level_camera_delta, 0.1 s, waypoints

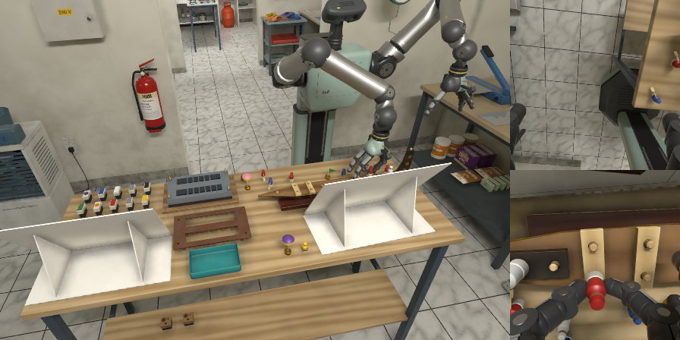R 435 759 1040, -5 100 -1, -97 -5 -22, 11, tips 0 -15 144, 23 78 145, 0 14 146, -23 78 145. L 749 584 1201, 0 100 0, -98 0 -20, 126, tips 0 76 145, 23 -102 129, 0 -74 147, -23 -102 129. Base. Camera 850, -2 58 81, 100 3 0

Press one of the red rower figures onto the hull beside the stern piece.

R499499500501500499489t500523489i500501500m500463477r500500500 L499499500500500500500t500500500i500499499r500499499 B500500500
